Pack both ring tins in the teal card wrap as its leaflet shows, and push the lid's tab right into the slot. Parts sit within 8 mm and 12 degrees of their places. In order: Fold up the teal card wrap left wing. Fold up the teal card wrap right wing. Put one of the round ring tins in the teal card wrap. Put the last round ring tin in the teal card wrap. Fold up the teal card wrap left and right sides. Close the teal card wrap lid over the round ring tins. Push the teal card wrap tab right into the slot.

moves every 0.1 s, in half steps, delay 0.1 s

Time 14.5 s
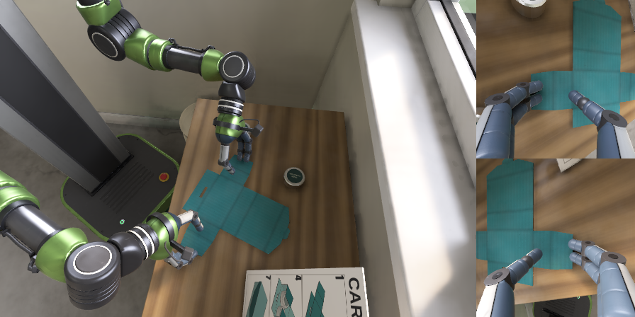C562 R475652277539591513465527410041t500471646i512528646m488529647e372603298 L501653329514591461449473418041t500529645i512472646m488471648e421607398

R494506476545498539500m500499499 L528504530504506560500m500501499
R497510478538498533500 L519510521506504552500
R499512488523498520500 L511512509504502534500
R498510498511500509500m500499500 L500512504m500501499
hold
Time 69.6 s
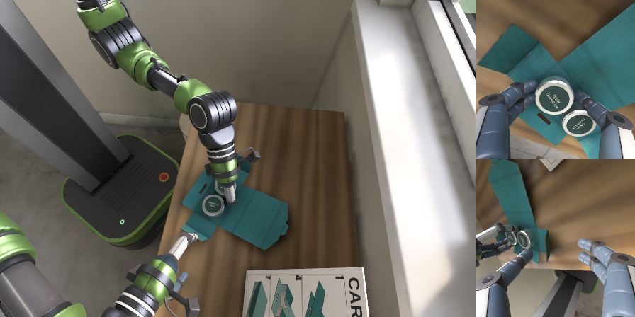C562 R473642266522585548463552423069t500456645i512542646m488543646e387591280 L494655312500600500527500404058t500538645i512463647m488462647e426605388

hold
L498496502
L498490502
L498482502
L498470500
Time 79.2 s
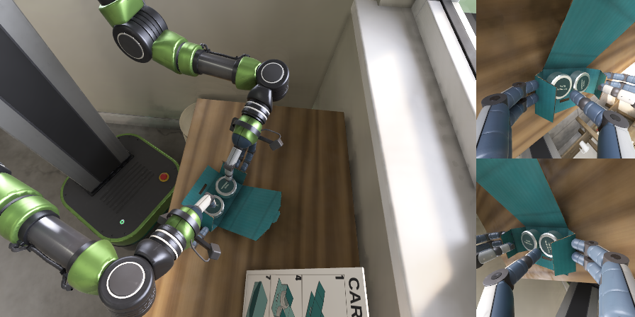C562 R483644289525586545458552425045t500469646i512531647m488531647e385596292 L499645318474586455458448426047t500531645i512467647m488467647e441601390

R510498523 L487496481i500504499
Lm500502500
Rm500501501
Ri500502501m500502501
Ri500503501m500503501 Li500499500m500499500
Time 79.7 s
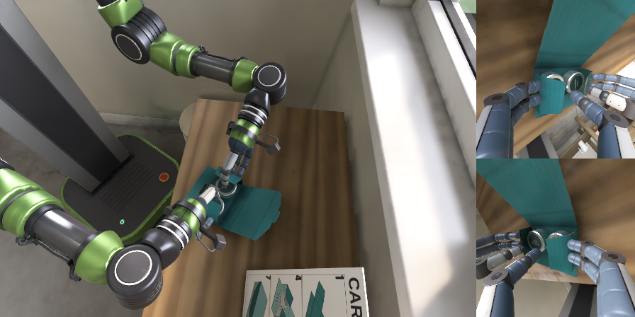C562 R485644293525585546458552426040t500469646i512526646m488526646e386596293 L497644315474585455458448426042t500531645i512472646m488472646e440601389

Ri500503501m500504501
R490498495495500492500t500493500i500511501m500511501
R477492486489500483500t500484500i500522500m500523500 Li500499501m500499501
R464490478482500473500t500477500i500534499m500534499
R458490477478500467500t500474499i500535497m500543495 Li500499501m500498501
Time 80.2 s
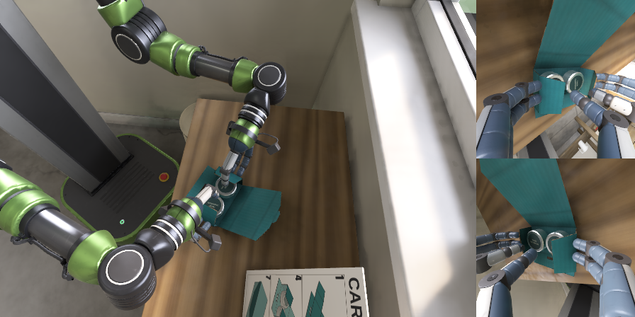C562 R483643291530585543461552424064t500459646i512540647m488539647e384597294 L497644315474585455458448426043t500531645i512471646m488471646e440601389

R461490485473502464500t500474499i500523499m500529497
R466494496473502464500t500473497i500521497m500522497 Li500499500
R473500510473502464500m500509499 Lm500498500
R476506524475502464500i500508499m500503500
R480514533477500461500i500502500
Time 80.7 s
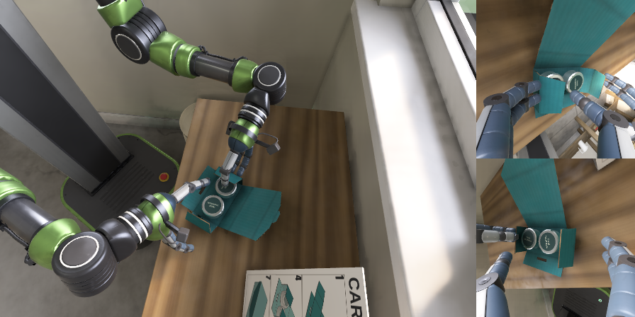C562 R476642289552581527473545415126t500422643i512577644m488579643e368604301 L497644315474585455458448426044t500531645i512470647m488470647e440601389

R481518541479500461500
R485522545479500463500
R489524547482500469500
R495524546484500473500 Li500501500
R499520540486500475500
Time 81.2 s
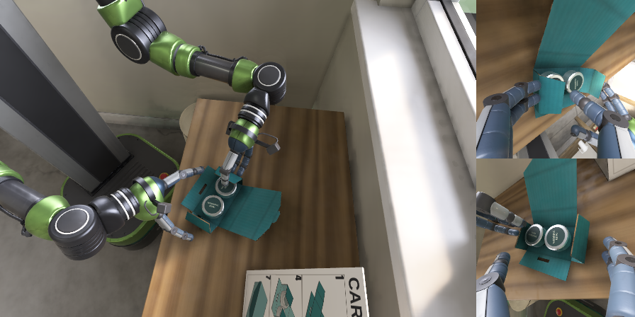C562 R474646298571569515483537409126t500420643i512579644m488579644e354607309 L497644315474585455458448426045t500531645i512469647m488469647e440601389

R502514536486500475500
R502508534486500473500
R504506532484502471500 Lm500501500
R504508532482504471500
R508510530478510475500
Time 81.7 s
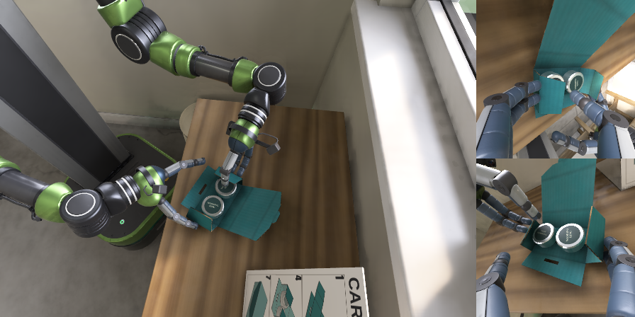C562 R475648305583555508489529405126t500420643i512579644m488579644e347607312 L497644315474585455458448426044t500531645i512470647m488469647e440601389

R512514529477516484500
R518514523477524492500
R521514515478532501500
R522514506480536507500
R524512500481538509500
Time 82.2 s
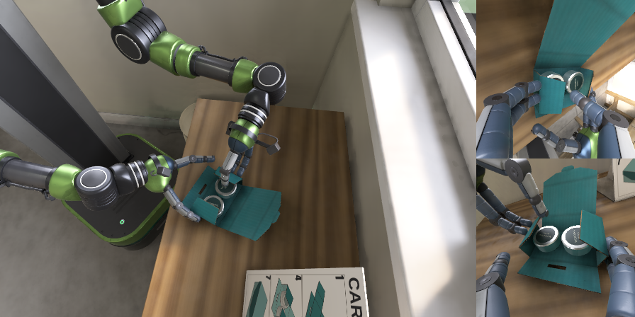C562 R479652309586549486476515404126t500420643i512579644m488579644e343607313 L497644315474585455458448426044t500531645i512470647m488470647e440601389

R524510496483538509500
R522510493483536509500
R516506493486528507500i500498501
R508502493
Rt500501500
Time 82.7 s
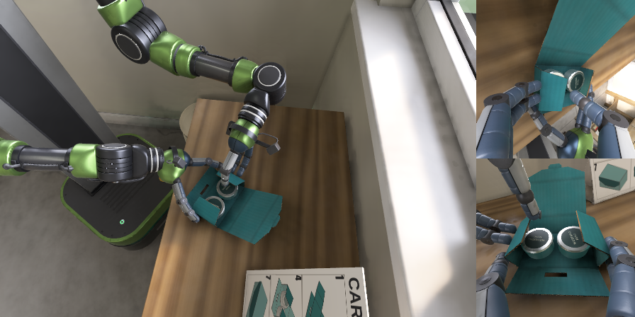C562 R483654308576551459453501412126t500420643i512579644m488579644e348607313 L497644315474585455458448426044t500531645i512470647m488470647e440601389

hold
hold
Rt500501501
Rt500502501i500497501m500499500
Rt500505502i500494502m500496501 L504496498498498500500t500505500i500496500m500496500
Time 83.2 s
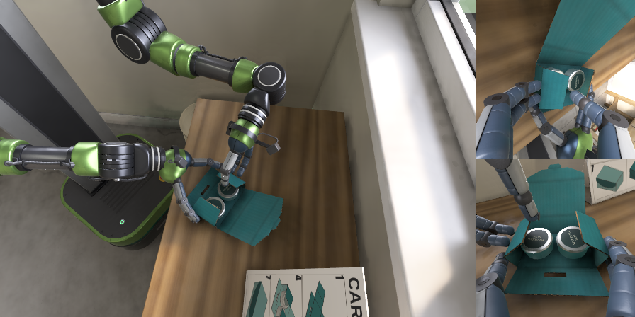C562 R483654307575551458451500413126t500420643i512578644m488579644e349607313 L497644315474585455458448426044t500531645i512470647m488470647e440601389

Rt500508503i500493503m500494502 L536484494490490497500t500511500i500489500m500490500
Rt500506502i500495502m500496502 L573470485480480493500m500490500
Rt500503501 L602462469471474490500
Rt500504502i500496501m500495502 L611462452469470490500
Rt500505502i500494501m500495502 L612468438467470490500
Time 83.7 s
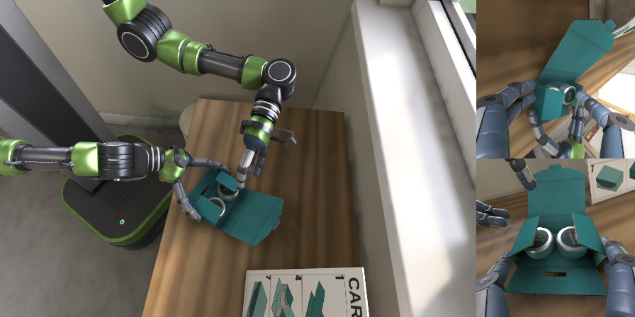C562 R483654307575551458451500413126t500426645i512573646m488573646e349607313 L509640311482580443464440428064t500541645i512460647m488460647e444599389

Rt500504502i500495501 L608478433469470490500
Rt500502501m500498501 L596494435469472490500
Ri500499500 L580506438473474490500
Ri500501500 L536508439481482493500
Rt500501500 L494498440
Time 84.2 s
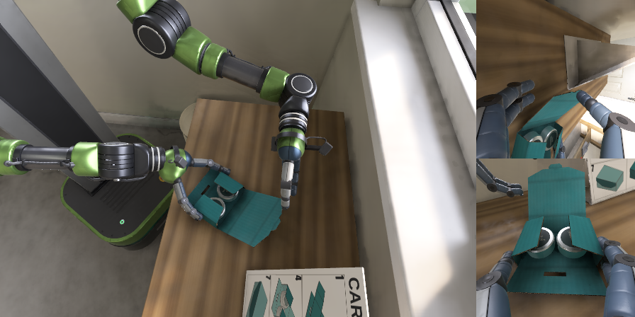C562 R483654307575551458451500413125t500428646i512569647m488570647e349607313 L531637298499566425473428436065t500541645i512460647m488460647e457592384

Rt500500499m500500499 L463476458
Ri500499500 L451456483
Ri500498500 L441436510500510504500
L428426525503522512500
Rt500500501m500501501 L420430529503534518500
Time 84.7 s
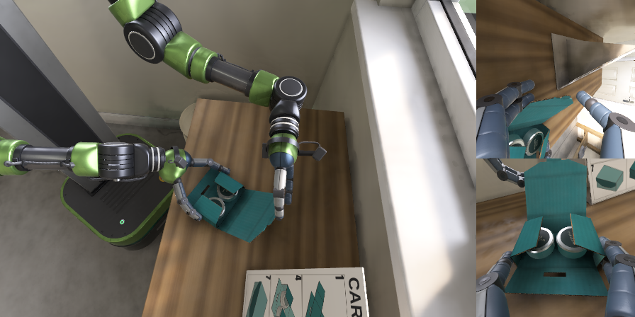C562 R483654307575551458451500413126t500427645i512570646m488570646e349607313 L523630292499565424473426438065t500541645i512460647m488460647e451595383

L418444528505540520500
L419460524507540520500
L423472519509538519500
Rm500499500 L431486513513534515500
L438496506517528511500
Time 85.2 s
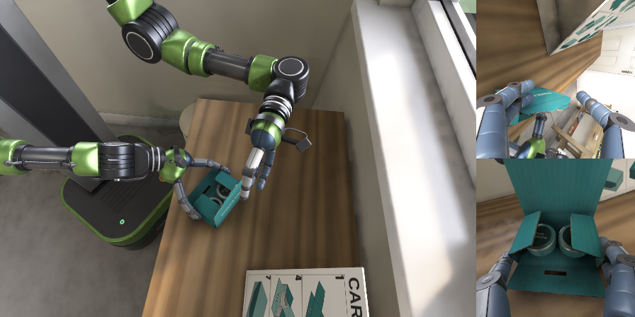C562 R483654307575551458451500413126t500426645i512570646m488572647e349607313 L506621298471566431467425442065t500541645i512460647m488459647e450596384

L440504504514518505500
L440510504512506501500
L444520506514496499500
L450530507518490497500m500501500
L460542509524484496500
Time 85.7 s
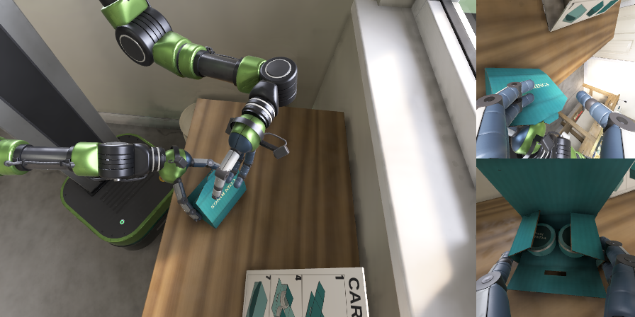C562 R483654307575551458451500413126t500426645i512570646m488572647e349607313 L494623299464572441464431437065t500541645i512460647m488459647e445598384

L471546510528482496500
L480534507522486497500m500499500
L490518505
hold
Lm500497500
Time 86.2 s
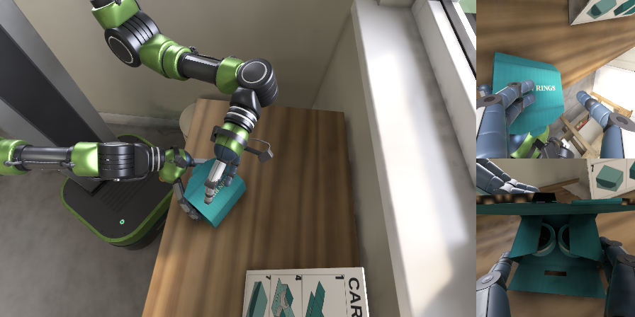C562 R483654307575551458451500413126t500426645i512570646m488572647e349607313 L490630301471581449469442425064t500541645i512460647m488462646e437602387

L498500500
hold
Rt500501500i500499500 L498510498512494497500m500496500
Rt500499500i500501500m500501500 L500526498532488494500m500496500
Rt500498500i500502500m500502500 L506544498553476490500m500495500
Rt500497499i500503500m500503499 L516554497567464485500
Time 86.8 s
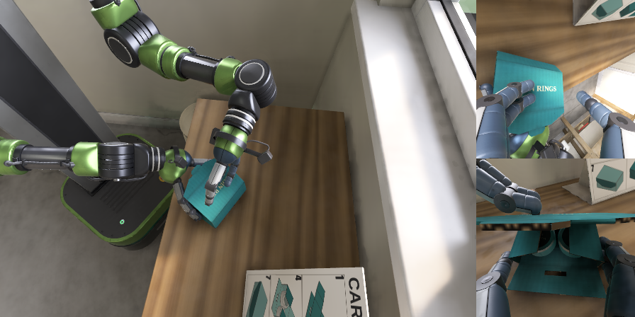C562 R483654307575551458451500413126t500426645i512570646m488572647e349607313 L490632301474585454471447420064t500541645i512460647m488462646e437602386

Rt500499500i500503500m500501500 L522556499575456483500m500495500
L526554500577450481500
L528552502583450480500
Ri500501500 L530554502591452480500
L526544502575462483500m500496501
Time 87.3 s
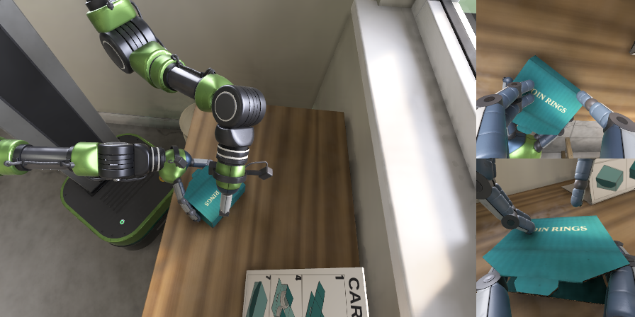C562 R483654307575551458451500413126t500423645i512574646m488574647e349607313 L495644302490600499496499400065t500541645i512460647m488460646e438599377

L514530505539478487500
Rt500501500 L503518508505490490500
L497512512487498493500m500501501
Ri500499501 Li500501500m500503501
Lm500505501
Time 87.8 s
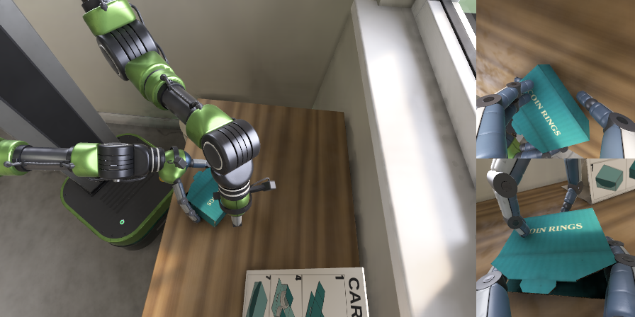C562 R483654307575550458451500413126t500423645i512576646m488574647e348607313 L498649302496596527514528405068t500541645i512459646m488454646e440595368

Lm500505502
Ri500498501 Lm500506502
Ri500497501 Lm500507502
Lm500508501
R502496502t500495497i500503498m500505497 L496514506m500509501
Rt500485490i500513491m500513491 Lm500510501
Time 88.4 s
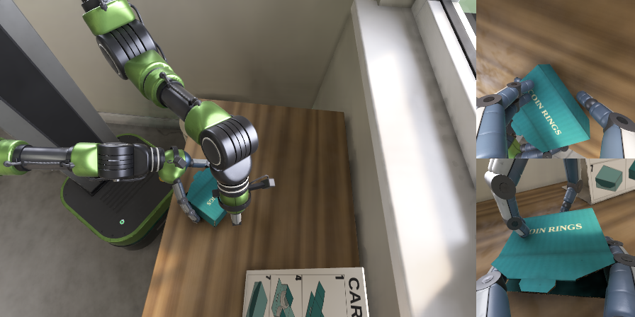C562 R483654307576550458451500413126t500424645i512575646m488574647e348607313 L498648302496597526514526405068t500541645i512459646m488455646e440596369

Rt500474481i500524483m500522486 L496516506m500511501
R500498502t500475480 Lm500509501
R494500504i500511493 L498512504
R483500509t500496497 Lm500509501
R471498516t500498499i500502499
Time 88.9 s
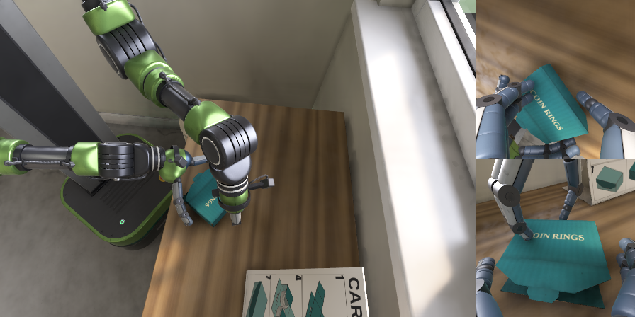C562 R483654308576550458451500413126t500404631i512595633m488595633e349607313 L498649303496597526514526405066t500541645i512460646m488458647e440596369

R458494525t500499499 Lm500510500
R446492532 Lm500511500
R438490536502502504500
R434490537505502510500 Li500500501
R442488534507502514500t500499499 Lm500512500
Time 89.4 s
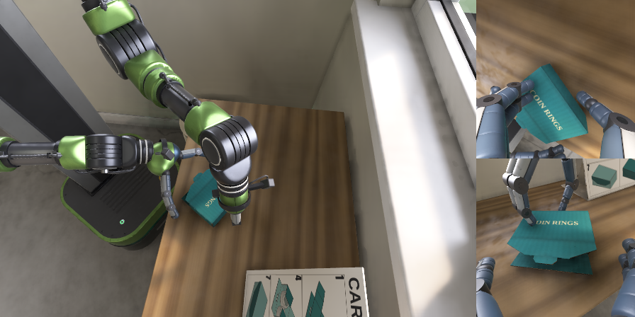C562 R474653313575551458451500413126t500404631i512597632m488596632e340607312 L498649303496597526514526405066t500541645i512460646m488458647e440596369

R452488527507502514500 Lm500512499
R469490518
hold
R494498504502500502500 Lm500512499
Lm500512499
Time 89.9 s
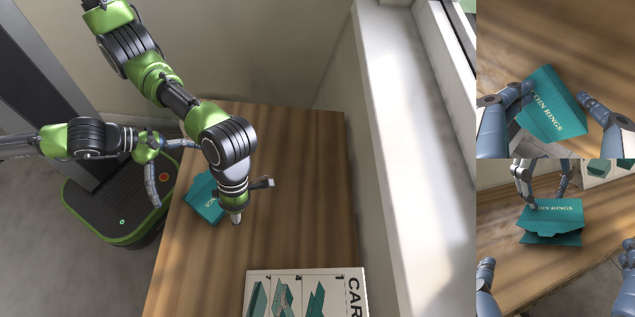C562 R465651318570558459450500413126t500404632i512597632m488596632e333606310 L498649303497597526514526405066t500541645i512460647m488458647e440596369

Lm500513499
hold
R496494498505502510500t500509507i500491506m500491506 L496512504494506500500
R488486495512506527500t500513509i500487508m500488508 L494510504494514500500
R485476487519510545500m500489507 L490510503494520500500m500513498
